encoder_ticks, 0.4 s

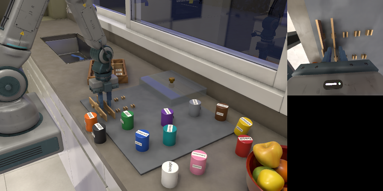R joints 3 23 6 137 -6 21 -79, 399 19 34, 0 0 -100, 100 -4 0, 24. Torso joints 613. Base. Camera 12 -847 563, 49 74 -46, 83 -56 0
2077,2311,2117,3603,1981,2283,1145,24,613,0,0,2048

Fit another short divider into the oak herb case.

2069,2318,2110,3606,1973,2268,1155,0,613,0,0,2048
